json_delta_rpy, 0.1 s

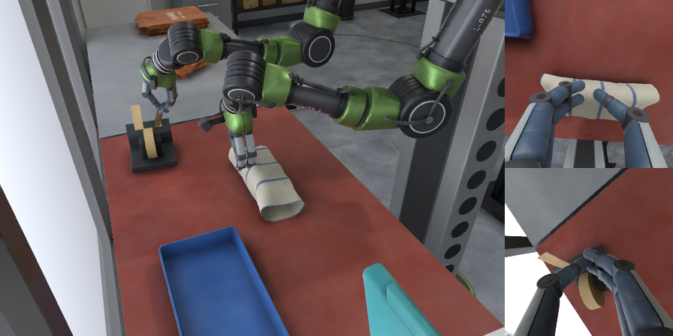R 634 -290 132, 3 -35 -94, -85 49 -20, 0, tips 0 -6 146, 12 1 147, -12 4 148. L 514 20 113, -3 1 -100, -1 -100 0, 12, tips 0 15 146, 12 -14 147, -12 -14 147. Base. Camera 752 764 635, -27 -77 -57, -93 36 -4

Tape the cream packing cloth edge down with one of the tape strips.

{"right": {"position": {"x": -0.8, "y": 1.8, "z": 0.9}}, "left": {"grip": 0.10}}
